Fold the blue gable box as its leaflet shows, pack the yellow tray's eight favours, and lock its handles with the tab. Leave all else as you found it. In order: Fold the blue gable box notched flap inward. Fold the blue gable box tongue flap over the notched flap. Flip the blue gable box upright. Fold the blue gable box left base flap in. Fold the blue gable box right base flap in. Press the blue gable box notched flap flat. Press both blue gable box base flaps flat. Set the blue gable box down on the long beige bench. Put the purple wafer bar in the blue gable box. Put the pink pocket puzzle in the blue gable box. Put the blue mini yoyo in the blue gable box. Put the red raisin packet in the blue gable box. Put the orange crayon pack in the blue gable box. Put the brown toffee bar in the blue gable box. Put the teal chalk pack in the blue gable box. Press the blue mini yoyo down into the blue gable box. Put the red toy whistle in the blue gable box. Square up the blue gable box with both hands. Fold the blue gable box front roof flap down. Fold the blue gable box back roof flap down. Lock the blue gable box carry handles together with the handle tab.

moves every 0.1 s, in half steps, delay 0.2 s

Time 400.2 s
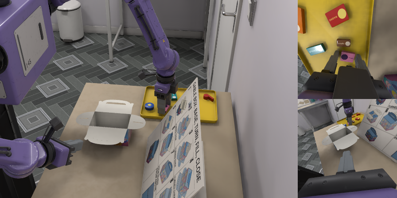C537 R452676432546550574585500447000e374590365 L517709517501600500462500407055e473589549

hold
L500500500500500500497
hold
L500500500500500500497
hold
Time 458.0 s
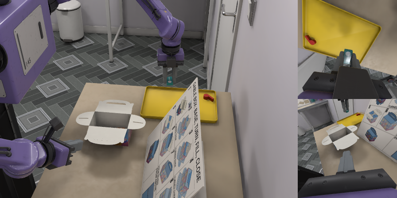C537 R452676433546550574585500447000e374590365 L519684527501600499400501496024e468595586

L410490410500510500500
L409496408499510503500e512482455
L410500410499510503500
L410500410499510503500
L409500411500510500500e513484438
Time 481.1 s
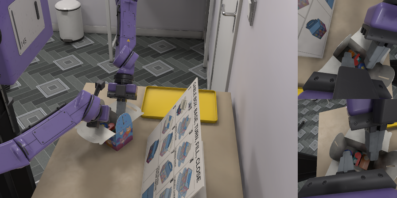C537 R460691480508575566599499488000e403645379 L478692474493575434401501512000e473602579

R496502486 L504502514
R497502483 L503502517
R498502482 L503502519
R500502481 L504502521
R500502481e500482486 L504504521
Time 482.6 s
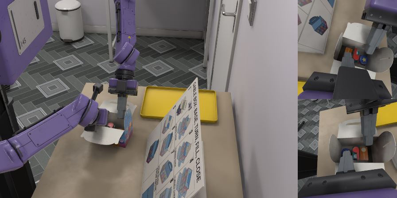C537 R460691475509574566599499488000e403640375 L478691479493574433401501512000e471602584

R495476492 L508478509
R491466486 L509468514
R485460476 L511464521500502500500
R479456471e491442463 L515462528500504500500
R470460471 L524462530500508500500
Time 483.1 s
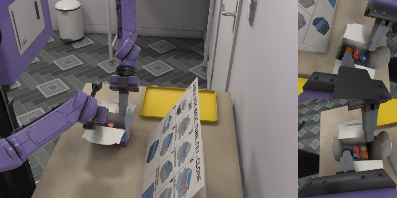C537 R459686473508575565599500488000e403636372 L480687481493575434401501512000e470599587

R463466478 L530466526500510500500
R454476491 L538474516500514500500
R446484504 L544480506500514500500
R446490512 L545488493500514500500
R453494523 L544492484500514500500
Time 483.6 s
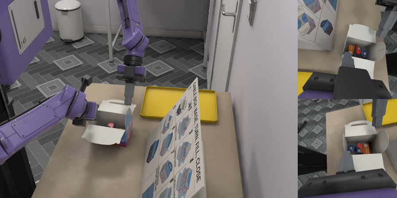C537 R450679470508575565599499488000e399626366 L487680486488575435402501520000e467600592

R468496532 L535496473e516520469
R483498541 L526496467500508500500
R498500553e515564535 L509498459
R508502561500498500500e496604564 L499498453
R515504561e473628588 L491500451
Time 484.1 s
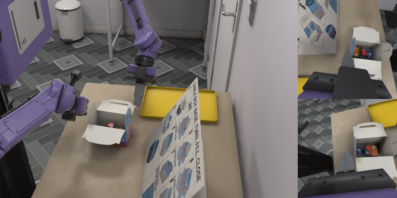C537 R445679476508575565599500488000e399630368 L492679481483575436403501526000e470603586

R518506555e457626600 L486502455
R517508541500502500500e464594586 L484504460500500500500
R514508529e478562563 L485504469
R509506518 L491504482
R505502508
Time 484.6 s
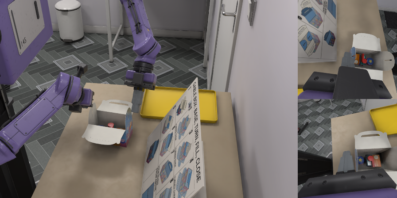C537 R448680486508575566599500489000e394651385 L490680472483575436403500526000e473603579

hold
hold
R505496497 L496498505500496500500
R512494493 L492498510500492500500
R520494490 L483498511500492500500
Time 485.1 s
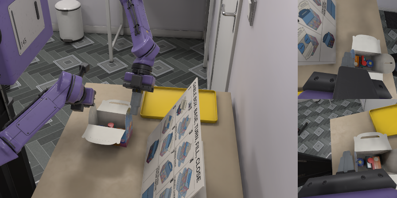C537 R449680487508575566599500488000e394653387 L489680471483575436403501526000e473603579

R524498490e521490492 L475502509
R530502491 L471504506
R531506490e529486489 L469508508
R531510492 L471510506
R529514494e524486490 L472514508
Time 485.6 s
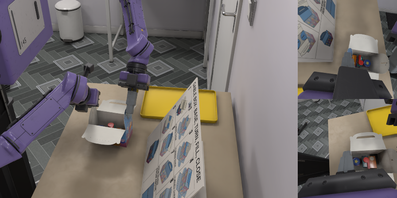C537 R454680485508575566599500488000e398652385 L485680473486575435403501522000e473601581

R525518494 L475518506
R523520495e521488492 L478520507
R518524495 L482524505
R514524496e516490492 L485526502
R511526498 L488526503
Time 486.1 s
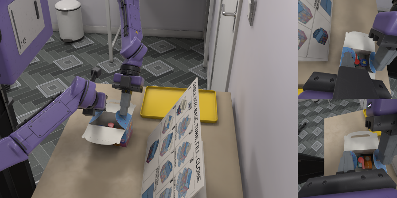C537 R459684484508575566599500488000e402649384 L480684474486575435403501522000e472601581

R510524496e512490493 L488526503
R506518498
hold
hold
hold
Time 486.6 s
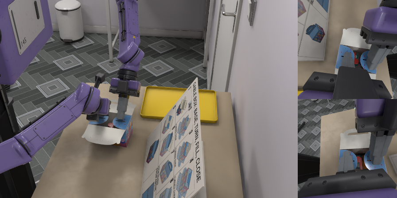C537 R461688484508575566599500488000e404648383 L478688474486575435403501522000e473603581

hold
R506506498 L494508502
R511514498 L489516502
R513520499 L488522503
R511522498 L489522502
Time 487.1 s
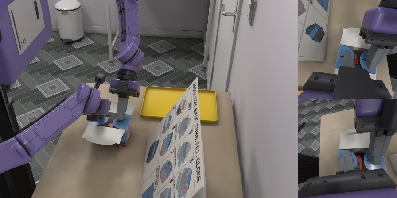C537 R462688484508575566599500488000e404648383 L477689475486575435403501522000e473603580

R504520500 L496522500
R500518500 L500520500
R496516500 L503518498
R494514502 L504514500
hold
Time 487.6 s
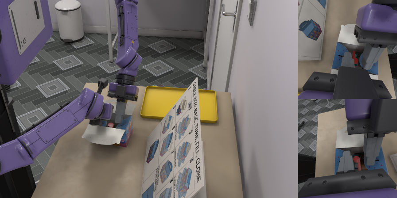C537 R463692484508575566599500488000e404649384 L476693475485575435403501522000e473605579

hold
R500496500 L500494500
R502488499 L498486501
R503478498 L498476501e500486507
R502470499 L498472501
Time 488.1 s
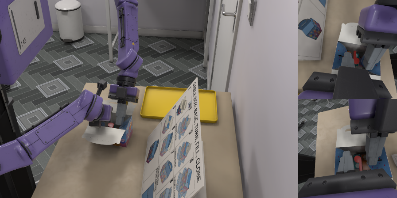C537 R462693484508575566599500488000e404649384 L477694475486575435403501522000e473606579

R498466501 L502466499
R496464500e501492494 L502464499
R493464497 L506462501
R491466494 L506464506
R494476494 L506474506
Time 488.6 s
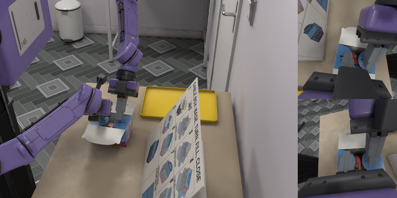C537 R462686483508575566599500488000e405648382 L477686475486575435403501522000e473601581

hold
hold
R500498500
hold
hold
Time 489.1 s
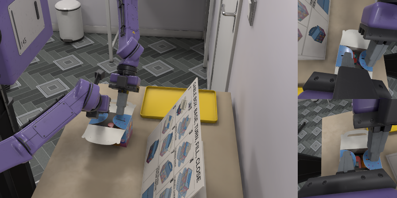C537 R461683483508575566599500488000e405646381 L478684476486575435403501522000e472600582

hold
hold
hold
hold
hold
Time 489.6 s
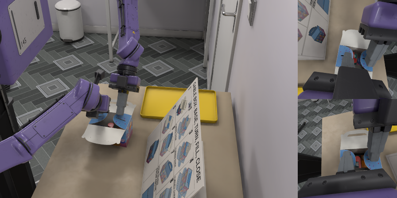C537 R461683483508575566599500488000e405646381 L478684476486575435403501522000e472600582

hold
hold
hold
R500508504 L500508496
R500516507 L500516493
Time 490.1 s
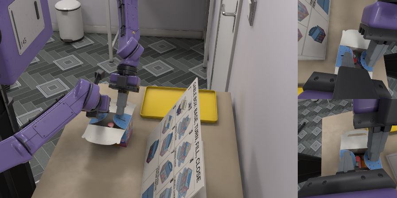C537 R461683483508575566599500488000e405646381 L478684475486575435403501522000e472600582

R502524506 L497524492e502520492
R504528502 L498528497
R509530499 L491528501
R511530498e495512510 L488530503
R509530499 L490528504
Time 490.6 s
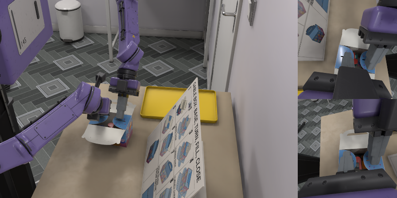C537 R462688484508575566599500488000e405647382 L477688474485575435403500522000e473603581

R500526500 L498528501
R494524502 L506524498
R489520502 L511520498
R488516503 L511516498
R489512502 L511512498
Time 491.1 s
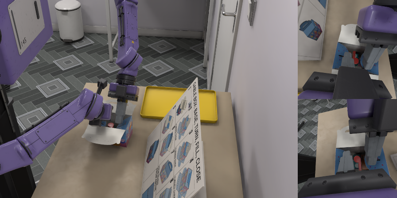C537 R462693484508575566599500488000e404649384 L477694475485575435403500522000e473606580

R492508503
L504504500
hold
hold
hold
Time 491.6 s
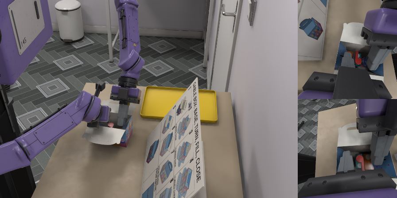C537 R461695484508575566599500488000e403649384 L478695474485575435403501522000e472608579

hold
hold
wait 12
R500498500
R502492499 L496492500
R506486498 L494486502
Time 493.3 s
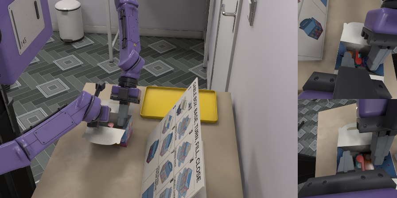C537 R461695484508575566599500488000e403649384 L478695474486575435403501522000e472608579

R506478498 L494476502
R503472498 L496472500
R500466500e504496495 L497464499
R498462501 L500462500
R497460499 L502460503
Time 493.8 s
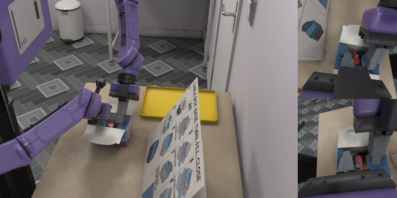C537 R461690484508575566599500488000e404648383 L477691475486575435403501522000e473604580

R497460495 L503462505
R497472495 L503472505
R498484497
hold
hold
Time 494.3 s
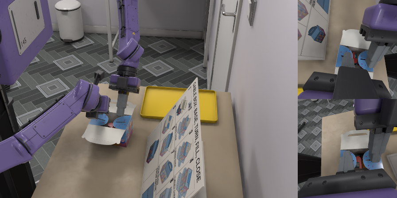C537 R461684483508575566599500488000e405646381 L478684475486575435403501522000e472600582

hold
hold
hold
hold
hold
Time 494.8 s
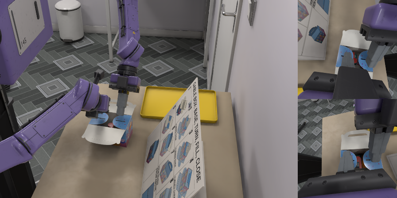C537 R461684483508575566599500488000e405646381 L478684475486575435403501522000e472600582

hold
hold
hold
hold
hold
